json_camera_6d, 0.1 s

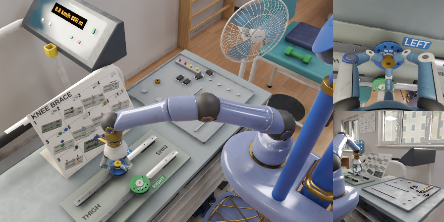R -192 216 1296, -2 70 72, 89 -32 34, 25, tips 0 -21 132, 19 9 132, -17 11 132. Base. Camera 1138, 1 -69 -72
{"arm": {"position": [-0.192, 0.216, 1.296], "rotation": [-0.465, -0.639, 0.612, 0.885, -0.323, 0.335], "gripper": 0.025, "thumb": [0.000, -0.021, 0.132], "index": [0.019, 0.009, 0.132], "middle": [-0.017, 0.011, 0.132]}, "base": [0.000, 0.000, 0.000]}

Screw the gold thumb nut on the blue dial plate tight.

{"arm": {"position": [-0.192, 0.216, 1.295], "rotation": [-0.346, -0.677, 0.650, 0.938, -0.237, 0.253], "gripper": 0.010, "thumb": [0.000, -0.018, 0.130], "index": [0.011, 0.008, 0.129], "middle": [-0.012, 0.005, 0.129]}, "base": [0.000, 0.000, 0.000]}
